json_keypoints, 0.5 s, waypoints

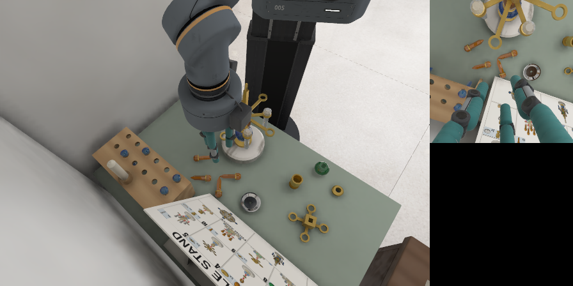R 539 -116 232, -1 0 -100, -55 83 0, 40. Base. Camera 792 -32 706, -48 -17 -86, -21 97 -7
{"arm": {"points": [540.2, -115.5, 352.4, 556.0, -140.7, 232.3, 522.6, -90.4, 232.5]}, "base": [0.0, 0.0, 0.000]}

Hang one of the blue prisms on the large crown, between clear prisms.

{"arm": {"points": [580.0, -214.9, 324.6, 600.2, -237.8, 204.7, 559.9, -192.8, 204.5]}}
